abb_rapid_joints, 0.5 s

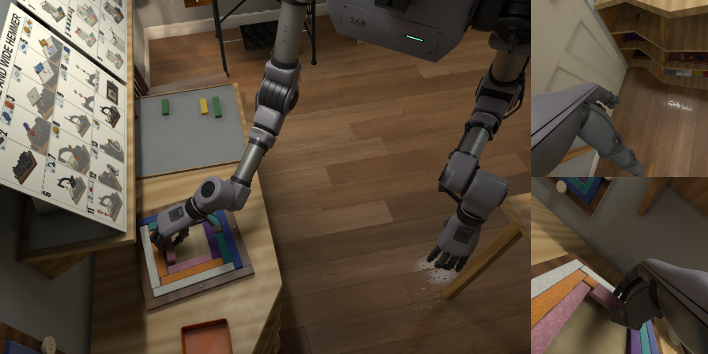R joints 10 1 54 -67 -35 87, 551 -354 851, 24 -23 -94, 74 -59 33, 21, tips 15 29 124, 22 65 125, 5 64 126, -11 40 60, -27 39 55. L joints -32 9 126 6 -80 6, 223 299 915, -38 0 -92, -92 -1 38, 96, tips 15 12 123, 26 -105 124, 5 -106 125, -16 -106 122, -40 -102 103. Torso joints 705. Base. Camera 835 141 1881, -49 -29 -82, -48 87 -3
T_ROB_R: MoveAbsJ [10.0,1.4,53.6,-66.5,-34.6,86.7], vmax, fine, tool0;
T_ROB_R: g_MoveTo 21.1;
T_ROB_R: Set_thumb [14.8,28.8,124.2];
T_ROB_R: Set_index [22.1,65.5,125.1];
T_ROB_R: Set_middle [5.0,64.4,125.5];
T_ROB_R: Set_ring [-11.4,40.3,60.4];
T_ROB_R: Set_little [-27.4,38.6,54.5];
T_ROB_L: MoveAbsJ [-31.7,8.8,126.1,6.0,-79.8,5.9], vmax, fine, tool0;
T_ROB_L: g_MoveTo 96.0;
T_ROB_L: Set_thumb [15.0,12.0,123.1];
T_ROB_L: Set_index [25.9,-105.4,124.4];
T_ROB_L: Set_middle [5.0,-106.2,125.3];
T_ROB_L: Set_ring [-16.1,-106.3,121.7];
T_ROB_L: Set_little [-39.7,-102.0,103.2];
Set_torso [705.0];
Set_base [0.0,0.0,0.0];

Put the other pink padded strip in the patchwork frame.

T_ROB_R: MoveAbsJ [12.0,2.2,46.7,-72.5,-32.3,94.6], vmax, fine, tool0;
T_ROB_R: g_MoveTo 6.6;
T_ROB_R: Set_thumb [14.8,32.7,123.2];
T_ROB_R: Set_index [22.1,64.1,124.4];
T_ROB_R: Set_middle [5.0,61.8,124.0];
T_ROB_R: Set_ring [-11.4,40.4,60.4];
T_ROB_R: Set_little [-27.1,38.7,54.5];
Set_base [0.1,-0.1,0.0];
